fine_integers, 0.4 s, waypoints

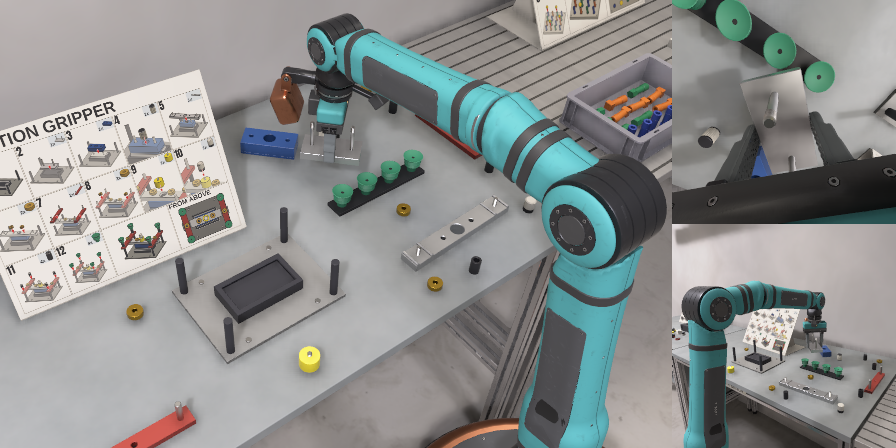R 695 0 106, 0 0 -100, -70 71 0, 56. Base. Camera -172 697 1031, 54 -45 -72, -60 -80 4
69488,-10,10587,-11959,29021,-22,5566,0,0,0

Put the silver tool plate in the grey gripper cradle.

61315,14225,12785,-17749,25892,94,4700,-4,0,0
